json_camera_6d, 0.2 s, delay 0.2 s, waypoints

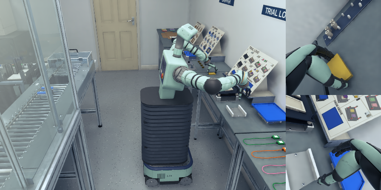R 689 12 1508, 3 88 47, 83 -28 48, 66, tips 13 0 105, 18 78 105, 3 78 105. L 695 -222 2224, 4 89 46, -100 7 -4, 65, tips 13 -2 105, 18 -79 106, 4 -80 105. Base. Camera 877, -3 -88 -47
{"right": {"position": [0.689, 0.012, 1.508], "rotation": [-0.551, -0.377, 0.745, 0.834, -0.278, 0.477], "gripper": 0.066, "thumb": [0.013, 0.000, 0.105], "index": [0.018, 0.078, 0.105], "middle": [0.003, 0.078, 0.105]}, "left": {"position": [0.695, -0.222, 2.224], "rotation": [0.068, 0.459, -0.886, -0.997, 0.069, -0.041], "gripper": 0.065, "thumb": [0.013, -0.002, 0.105], "index": [0.018, -0.079, 0.106], "middle": [0.004, -0.080, 0.105]}, "base": [0.000, 0.000, 0.000]}

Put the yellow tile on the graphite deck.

{"right": {"position": [0.689, 0.012, 1.508], "rotation": [-0.551, -0.377, 0.745, 0.834, -0.278, 0.477], "gripper": 0.066, "thumb": [0.013, 0.000, 0.105], "index": [0.018, 0.079, 0.105], "middle": [0.003, 0.078, 0.105]}, "left": {"position": [0.694, -0.226, 2.167], "rotation": [0.059, 0.466, -0.883, -0.998, 0.061, -0.035], "gripper": 0.051, "thumb": [0.013, -0.019, 0.105], "index": [0.018, -0.069, 0.107], "middle": [0.004, -0.073, 0.105]}, "base": [0.000, -0.001, 0.000]}
